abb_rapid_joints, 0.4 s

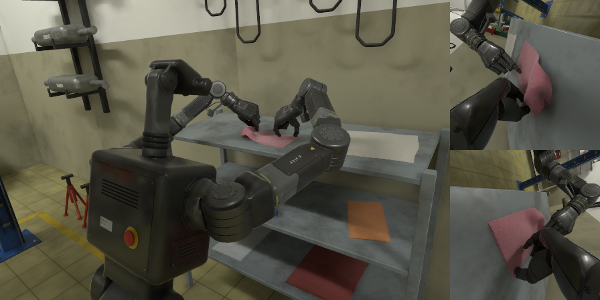R joints 116 18 -74 54 113 -74 -84, 705 -35 918, 48 15 -87, -34 94 -2, 29, tips 15 16 124, 15 77 126, 6 44 75, -10 40 66, -21 39 60. L joints 104 28 -53 68 89 -76 -66, 713 121 922, 53 -4 -85, 4 100 -2, 0, tips 13 -43 124, 16 -58 126, 7 -45 63, -10 -43 56, -22 -42 51. Torso joints 99. Camera -315 -587 1289, 71 61 -34, 62 -78 -9
T_ROB_R: MoveAbsJ [115.5,18.3,-73.7,53.5,112.9,-73.7,-84.1], vmax, fine, tool0;
T_ROB_R: g_MoveTo 29.3;
T_ROB_R: Set_thumb [15.3,16.2,124.5];
T_ROB_R: Set_index [15.3,77.5,125.9];
T_ROB_R: Set_middle [6.3,43.6,74.7];
T_ROB_R: Set_ring [-9.8,40.0,66.0];
T_ROB_R: Set_little [-20.8,39.1,59.5];
T_ROB_L: MoveAbsJ [104.0,27.9,-52.8,68.3,89.4,-75.7,-66.1], vmax, fine, tool0;
T_ROB_L: g_MoveTo 0.0;
T_ROB_L: Set_thumb [13.2,-43.3,124.0];
T_ROB_L: Set_index [16.2,-57.6,125.8];
T_ROB_L: Set_middle [6.6,-45.2,62.9];
T_ROB_L: Set_ring [-9.7,-42.7,55.8];
T_ROB_L: Set_little [-22.0,-42.1,51.1];
Set_torso [99.0];

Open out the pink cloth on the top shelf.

T_ROB_R: MoveAbsJ [114.9,18.4,-73.7,53.9,112.6,-73.3,-84.1], vmax, fine, tool0;
T_ROB_R: g_MoveTo 29.8;
T_ROB_R: Set_index [15.3,77.6,125.9];
T_ROB_R: Set_middle [6.3,43.6,74.6];
T_ROB_R: Set_ring [-9.7,40.0,66.5];
T_ROB_R: Set_little [-20.6,38.6,59.2];
T_ROB_L: MoveAbsJ [104.0,27.9,-52.8,68.2,89.4,-75.7,-66.1], vmax, fine, tool0;
T_ROB_L: Set_thumb [17.1,-62.5,116.2];
T_ROB_L: Set_index [19.8,-37.3,116.8];
T_ROB_L: Set_ring [-9.8,-42.5,56.2];
T_ROB_L: Set_little [-21.7,-42.2,51.1];
